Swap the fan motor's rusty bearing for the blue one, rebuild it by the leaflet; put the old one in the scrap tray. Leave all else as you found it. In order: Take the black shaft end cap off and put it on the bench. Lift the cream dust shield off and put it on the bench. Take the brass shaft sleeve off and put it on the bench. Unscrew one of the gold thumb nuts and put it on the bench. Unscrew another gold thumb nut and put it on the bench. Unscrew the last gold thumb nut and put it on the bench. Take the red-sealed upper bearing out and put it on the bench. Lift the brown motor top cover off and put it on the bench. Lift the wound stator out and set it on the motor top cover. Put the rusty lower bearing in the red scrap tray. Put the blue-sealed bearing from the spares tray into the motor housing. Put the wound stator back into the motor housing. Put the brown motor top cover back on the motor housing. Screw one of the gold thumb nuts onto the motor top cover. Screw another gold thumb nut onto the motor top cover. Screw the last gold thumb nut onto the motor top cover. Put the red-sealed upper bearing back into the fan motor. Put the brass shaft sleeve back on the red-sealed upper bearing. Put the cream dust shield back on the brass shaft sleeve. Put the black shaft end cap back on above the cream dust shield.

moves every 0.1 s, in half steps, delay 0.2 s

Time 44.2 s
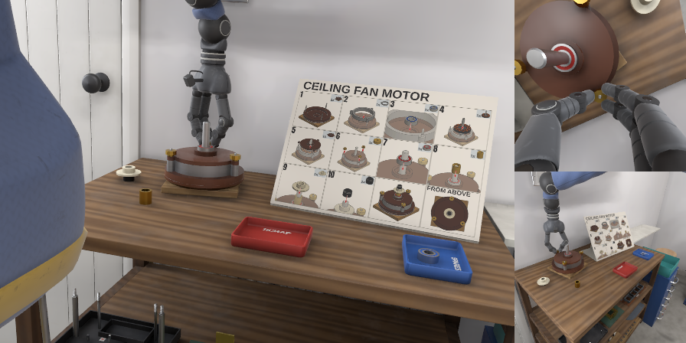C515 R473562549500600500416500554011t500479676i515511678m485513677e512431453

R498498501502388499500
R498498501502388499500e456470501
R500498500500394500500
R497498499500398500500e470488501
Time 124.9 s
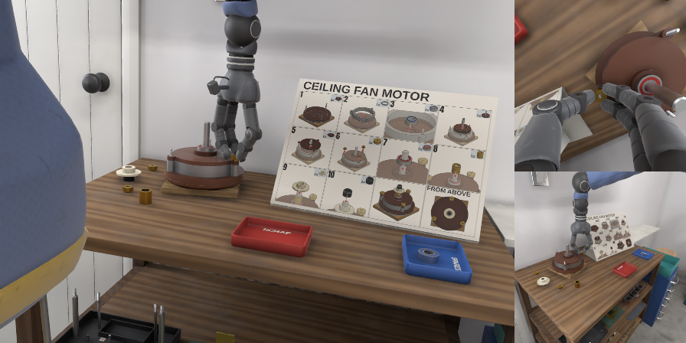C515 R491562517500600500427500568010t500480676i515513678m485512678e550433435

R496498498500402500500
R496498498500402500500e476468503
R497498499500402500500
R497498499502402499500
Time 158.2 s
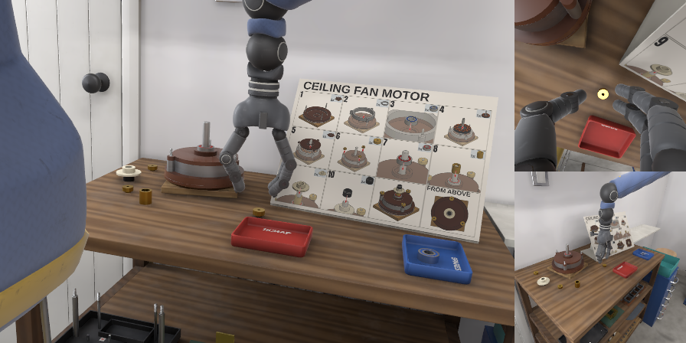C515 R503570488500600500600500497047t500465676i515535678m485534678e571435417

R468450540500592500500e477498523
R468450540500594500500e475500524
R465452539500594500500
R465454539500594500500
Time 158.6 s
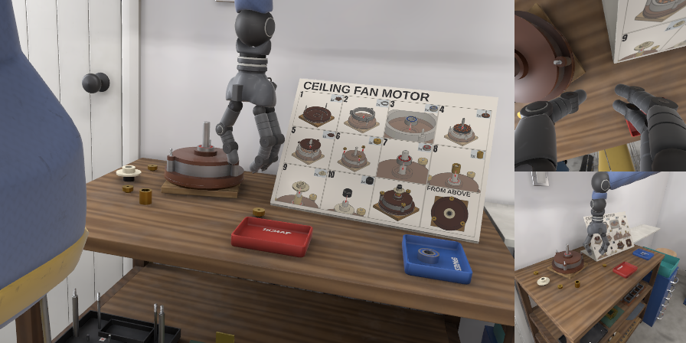C515 R497560497499600500573500432047t500465676i515534678m485534678e567434422

R465454539500596500500
R466454541499596498500e466502529
R466452541499596498500e463502531
R466452541502598499500e464500529
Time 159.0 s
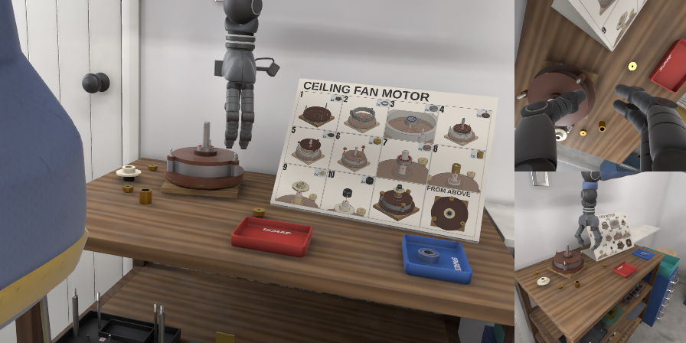C515 R490550506499600500508500400047t500465676i515534678m485534678e561435427

R467460538502598499500
R467470538500598500500
R467480538500598500500
R466494541499592498500e457514533
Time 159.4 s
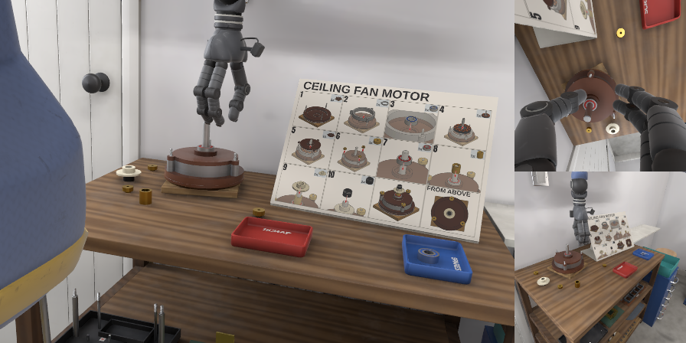C515 R483541515500600500438500422047t500465676i515534678m485534678e553435433

R465502542502590499500e451508534
R467502538502590499500e459514529
R475500529502590499500e469524526
R483500519502572499500e475510517
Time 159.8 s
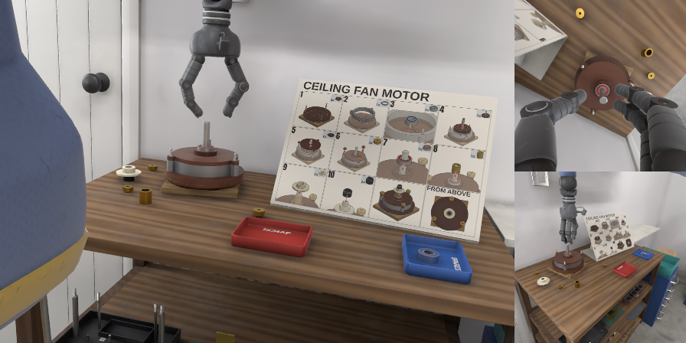C515 R476540524500600500402500482047t500465676i515534678m485534678e544437440

R491500508500536500500e485502509
Re495500503
hold
hold
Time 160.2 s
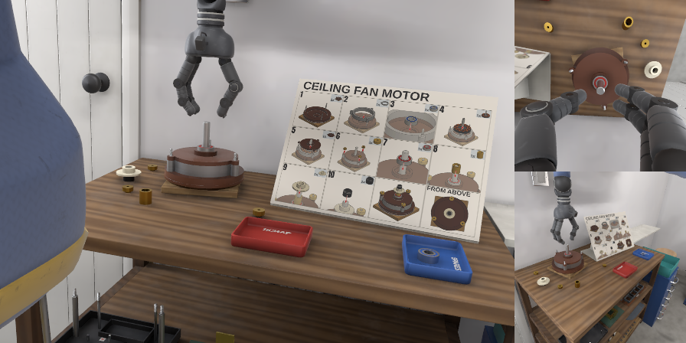C515 R473540528500600500403500524047t500465676i515534678m485534678e539439444

Rt500498501i500502501m500502501
Rt500485505i500514504m500514504
Rt500465505i500528504m500534504
Rt500451500i500545501m500542501
Rt500458495i500543496m500538497
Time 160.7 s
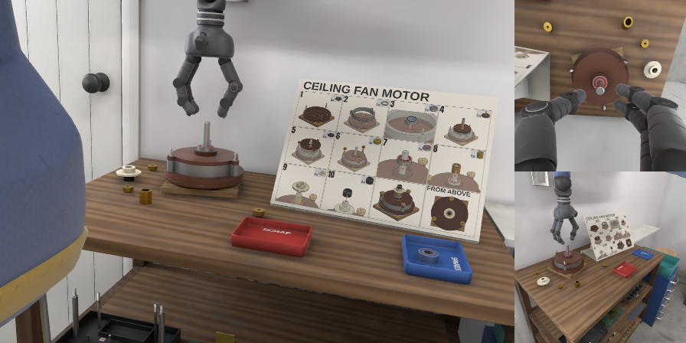C515 R473540528500600500403500523064t500456680i515542681m485542681e539439444

Rt500476495m500527496
Rt500491497
Ri500504499m500506498
hold
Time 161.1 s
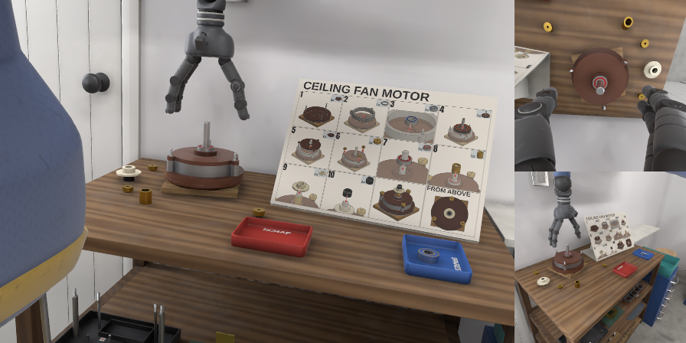C515 R473540528500600500403500523152t500409677i515588679m485588679e539439444

R496502498t500507499i500492500m500493499
R498510497t500512500i500488500m500488500e497502502
R499518498t500512500i500489500m500488500e494496501
R499518498t500510500i500489500m500489500e494496501
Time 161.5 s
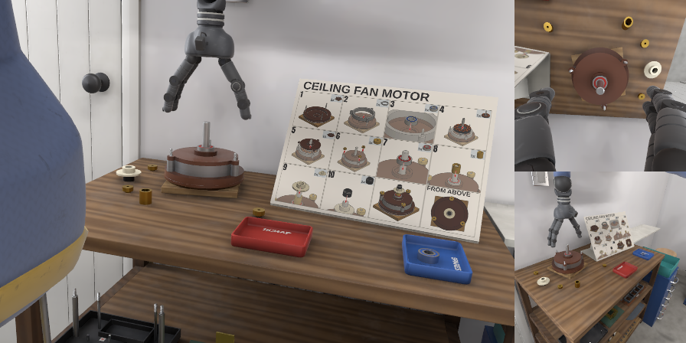C515 R473541528500600500403500523152t500410677i515588678m485588678e539439444

R496518498t500507500i500489500m500489500e493500504
R497518499t500506500i500489500m500489500e495500503
R499520498t500505500i500489500m500489500e494494501
R497520499t500506500i500489500m500489500e494496501
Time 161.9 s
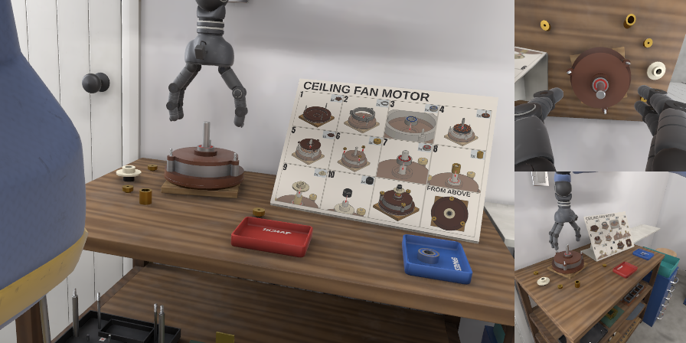C515 R473545528500600500403500523125t500425677i515572678m485572678e538437444

R496518498t500507500i500489500m500489500e493502504
R498518497t500508500i500489500m500489500e495500503
R499526498t500509500i500489500m500488500e490496503
R497538499t500509499i500488496m500488496e490506506
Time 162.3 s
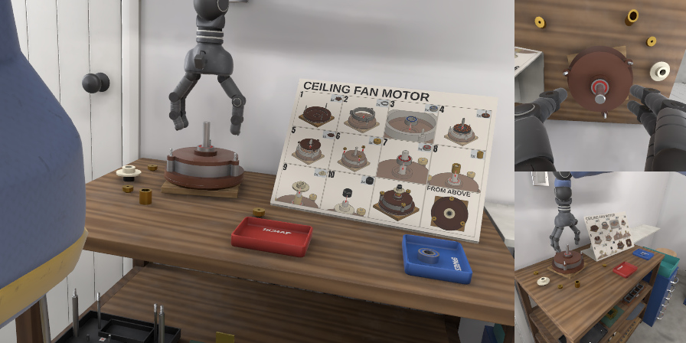C515 R473550528500600500403500523105t500432677i515559678m485559678e536436444

R496544498t500509499i500488491m500488490e493520509
R497540499t500509500i500488485m500488484e498526508
R497532499t500509500i500490486m500491486e500526507
R499520498t500512493i500496493m500496493e501524506
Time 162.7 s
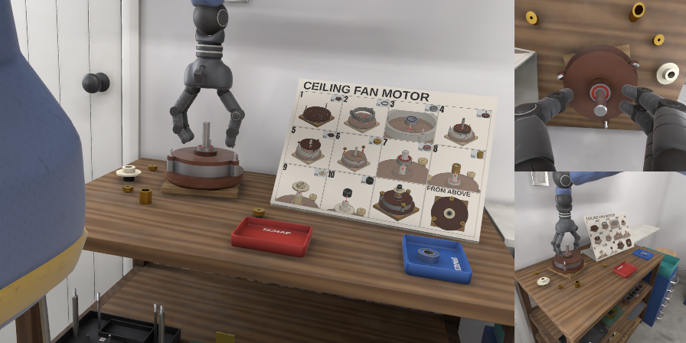C515 R473559528500600500403500523078t500443676i515544674m485543674e534436445

R499508498t500512488i500498496m500498497e502516503
R496506498t500506493i500496498m500496499e501512502
Rt500504493
Rt500504493i500496499m500496499
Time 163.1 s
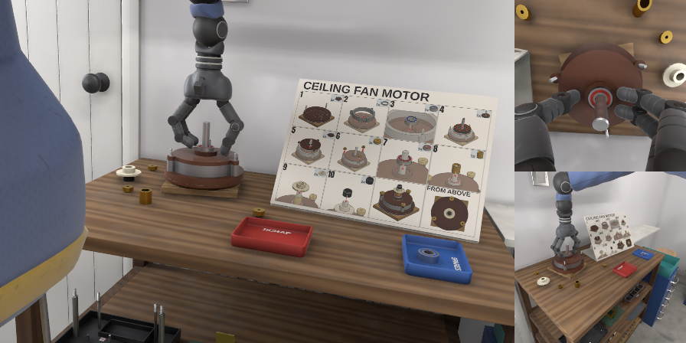C515 R473564528500600500403500523053t500459668i515534661m485534661e535440446

Rt500505492i500495500m500495500
Rt500504495i500495500m500495500
Rt500504498i500495500m500495500
Rt500504500i500495500m500495500
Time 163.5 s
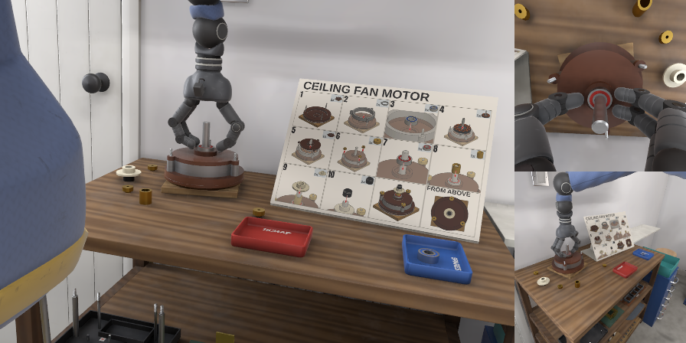C515 R473564528500600500403500523043t500464659i515529660m485529660e535440446

Ri500495500m500495500
Rt500506500i500495500m500495500
Rt500506500i500495500m500495500
Rt500506500i500501500m500500499
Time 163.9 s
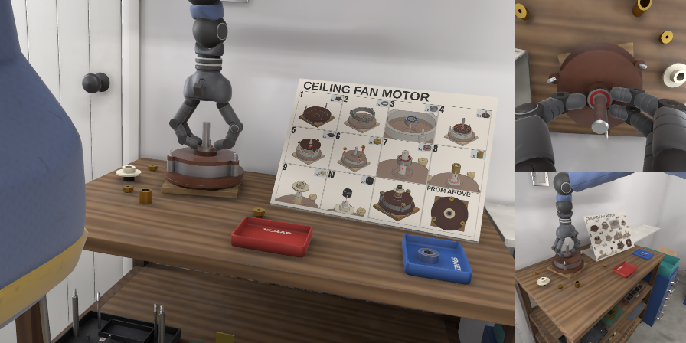C515 R473564528500600500403500523034t500468659i515524660m485524660e535440446

R499498498t500501499i500499499m500498499
Rt500504498i500496498m500496498
Rt500505497i500493497m500492497
Rt500506497i500493497
